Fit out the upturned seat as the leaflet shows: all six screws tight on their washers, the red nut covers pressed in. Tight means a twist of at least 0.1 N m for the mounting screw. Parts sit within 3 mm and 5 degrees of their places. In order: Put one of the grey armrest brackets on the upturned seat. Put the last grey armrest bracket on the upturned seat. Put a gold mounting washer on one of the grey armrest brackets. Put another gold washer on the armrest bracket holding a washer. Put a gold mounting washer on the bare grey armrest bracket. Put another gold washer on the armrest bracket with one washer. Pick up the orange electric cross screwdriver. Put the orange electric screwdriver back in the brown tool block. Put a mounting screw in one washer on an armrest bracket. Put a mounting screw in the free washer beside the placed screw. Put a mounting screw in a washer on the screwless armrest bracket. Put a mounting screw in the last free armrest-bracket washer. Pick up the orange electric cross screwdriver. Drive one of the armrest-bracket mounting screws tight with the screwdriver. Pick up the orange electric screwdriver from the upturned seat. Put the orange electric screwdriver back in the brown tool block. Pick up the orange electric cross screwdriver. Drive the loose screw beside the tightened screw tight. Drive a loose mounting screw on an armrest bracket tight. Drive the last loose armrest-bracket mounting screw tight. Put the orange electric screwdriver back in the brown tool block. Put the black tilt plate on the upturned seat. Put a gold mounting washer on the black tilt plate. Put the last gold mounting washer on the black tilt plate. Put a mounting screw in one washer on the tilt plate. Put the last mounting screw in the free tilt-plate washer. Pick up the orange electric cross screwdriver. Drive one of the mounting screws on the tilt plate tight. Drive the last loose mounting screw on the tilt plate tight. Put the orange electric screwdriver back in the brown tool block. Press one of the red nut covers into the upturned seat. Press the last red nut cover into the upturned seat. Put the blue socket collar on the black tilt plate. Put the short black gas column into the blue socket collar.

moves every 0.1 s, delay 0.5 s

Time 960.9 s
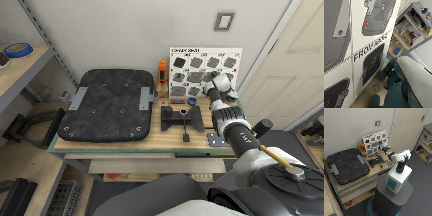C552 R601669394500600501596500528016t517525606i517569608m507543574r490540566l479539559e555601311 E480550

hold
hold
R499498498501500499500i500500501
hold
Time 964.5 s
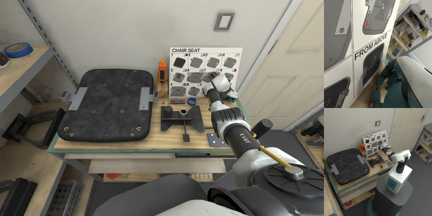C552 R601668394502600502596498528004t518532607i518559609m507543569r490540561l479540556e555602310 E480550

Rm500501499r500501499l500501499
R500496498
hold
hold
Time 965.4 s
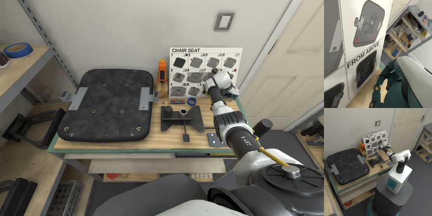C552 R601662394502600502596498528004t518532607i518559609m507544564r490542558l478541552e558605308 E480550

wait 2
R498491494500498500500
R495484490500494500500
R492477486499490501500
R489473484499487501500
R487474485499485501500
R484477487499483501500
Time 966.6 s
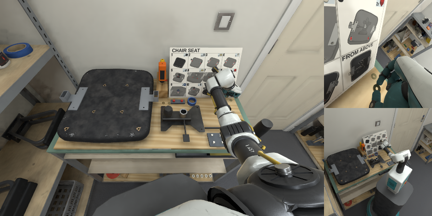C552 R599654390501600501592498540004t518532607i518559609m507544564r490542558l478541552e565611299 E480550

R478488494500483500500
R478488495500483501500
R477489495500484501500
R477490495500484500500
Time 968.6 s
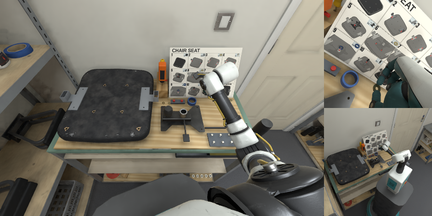C552 R556632379500600500500500600004t518532607i518559609m507544564r490542558l478541552e576617285 E480550

R495496498
R497497498500499500500
hold
hold
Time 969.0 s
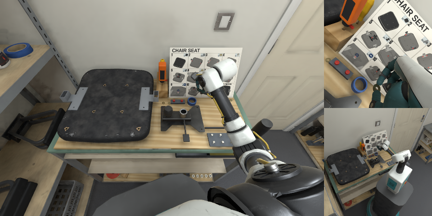C552 R548628378500600500479500598004t518532607i518559609m507544564r490542558l478541552e574617286 E480550

R499499499
Ri501494496r499501499
hold
R499500500
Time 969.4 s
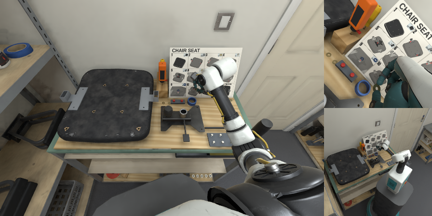C552 R545627377499600500473499596004t518532607i518559609m507544564r490542558l478541552e574617287 E480550

Rt499502499i501494497
Rt499501499i501496498m500500501r500500501l500500501
R499498499m500500502r500499502l501499502
Ri501496498m500500503
Rr500499502
B502504504
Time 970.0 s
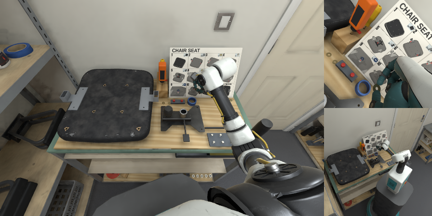C552 R545627378499600500473500596004t518532607i518559608m507544564r490542557l478541552e573617287 E480550

B506515516
B510528528
B513533533
B511528529
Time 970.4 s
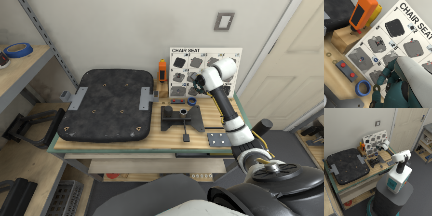C552 R545627378499600500473500596004t517532607i519558608m507544566r490542559l479540554e573617287 E480550

B506514515
hold
R513500497500500501500
hold
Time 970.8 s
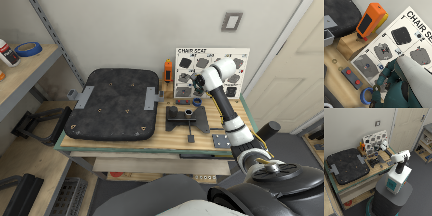C552 R542630381499600500473499596004t517532607i519558608m507544567r490541560l479540554e568619291 E480550

hold
hold
hold
hold
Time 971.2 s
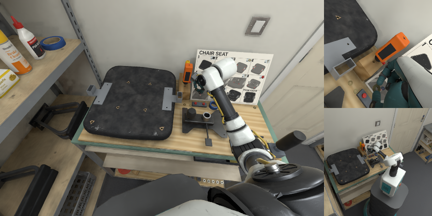C551 R550626381500600500474500597004t517532607i519558608m507544567r490541560l479540554e580615289 E480550

hold
hold
R499498499
hold
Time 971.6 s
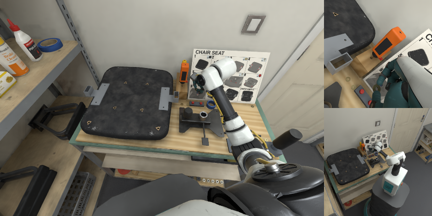C551 R546626382499600500473500596004t517532607i519558608m507544567r490541560l479540554e573615291 E480550

R492499502500497500500
R485500505500494500500
R474501509500491500500
R465502512500488500500
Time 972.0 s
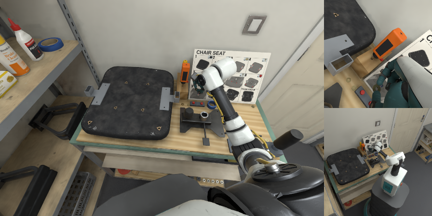C551 R546624385499600500474500597004t517532607i519558608m507544567r490541560l479540554e573614294 E480550

R460503514500485500500
R459504515500484500500t500502498m500499501l500500501
R459505515501484500500
R459506515501484500500
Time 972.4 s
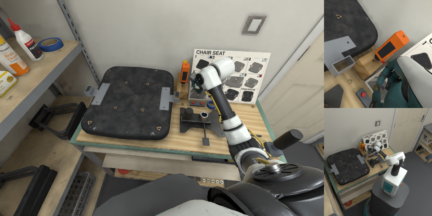C551 R544626383499600500470500595004t517532607i519558608m507544567r490541560l479540554e571616292 E480550

R459507517501485500500
R461507519500486500500t500503498m500501499l500500499
R469510519500489500500r500501499
R482512518501493500500t501504497i501495498m500501498r500501498l500501498
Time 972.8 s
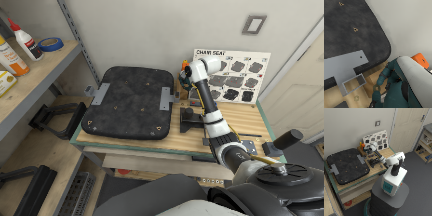C551 R528627392499600499452500588004t517532607i519558608m507544567r490541560l479540554e553616303 E480550

R493512516m500500498
R498509512m500500498r500501498
R500505506t500503498
hold
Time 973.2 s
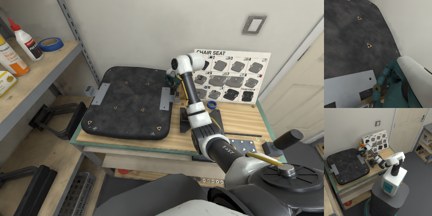C551 R512630400499600499434500575004t517532607i519559608m507544568r490541560l479540555e537611310 E480550

hold
hold
hold
hold
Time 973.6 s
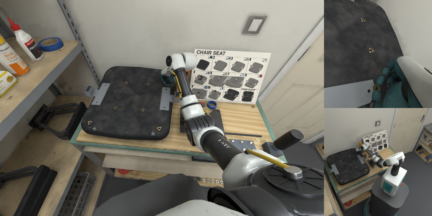C551 R507636407500600499430500571004t518532607i519559609m507544566r490542558l478541553e533606314 E480550

hold
hold
hold
R499499499
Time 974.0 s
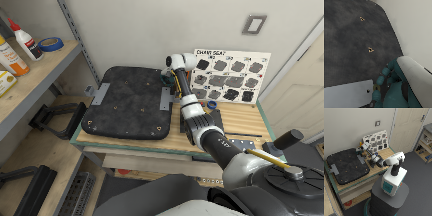C551 R507636408499600500430500571004t518532607i519559609m507544565r490543558l478541553e533606315 E480550

R499501498
R499503498
R499504498
R499504498
R500505498
R500505498
R500504498
R499503498
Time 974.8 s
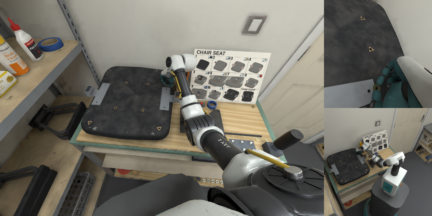C551 R507638408500600500430500571004t518532607i519559609m507544565r490543558l478541553e533606314 E480550

R499503499
R499504499
R499504498
R499503498
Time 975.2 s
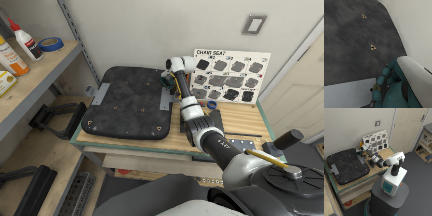C551 R507640407500600500430500571004t518532607i519559609m507544565r490543558l478541553e533607314 E480550

R500502498
hold
hold
hold
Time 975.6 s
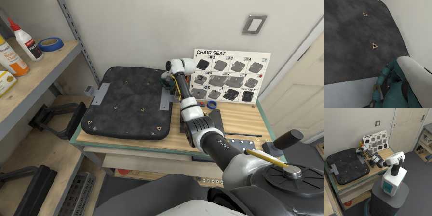C551 R507642407499600500430500571004t518532607i519559609m507544565r490543558l478541553e533607313 E480550

R499498499
hold
R499498500
R499499500
